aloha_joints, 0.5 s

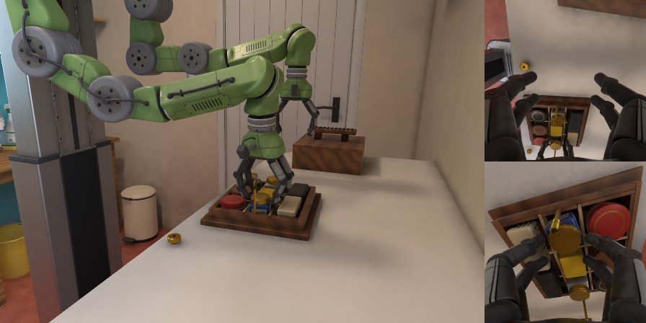R joints -15 7 39 59 140 127 -20, 542 -51 64, 2 10 -99, -99 16 0, 55, tips 18 -35 147, 18 35 147, -18 34 147, -18 -35 147. L joints 6 -6 85 27 131 133 -50, 537 249 161, 0 0 -100, 100 10 0, 79, tips 19 48 146, 18 -48 147, -18 -48 147, -18 48 146. Torso joints 847. Base. Camera 763 -740 333, -36 90 -26, 93 37 0
[0.110, -0.110, 1.479, 0.468, 2.281, 2.322, -0.868, 0.63, 0.019, 0.048, 0.146, 0.018, -0.048, 0.147, -0.018, -0.048, 0.147, -0.018, 0.048, 0.146, -0.258, 0.124, 0.673, 1.024, 2.450, 2.221, -0.351, 0.43, 0.018, -0.035, 0.147, 0.018, 0.035, 0.147, -0.018, 0.034, 0.147, -0.018, -0.035, 0.147, 0.847, 0.000, 0.000, 0.000]

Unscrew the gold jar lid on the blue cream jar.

[0.110, -0.110, 1.479, 0.468, 2.281, 2.322, -0.868, 0.63, 0.019, 0.048, 0.147, 0.018, -0.047, 0.147, -0.018, -0.047, 0.147, -0.018, 0.048, 0.146, -0.257, 0.119, 0.694, 0.999, 2.446, 2.235, -0.514, 0.43, 0.019, -0.035, 0.147, 0.018, 0.035, 0.147, -0.018, 0.035, 0.147, -0.018, -0.034, 0.147, 0.847, 0.000, 0.000, 0.000]
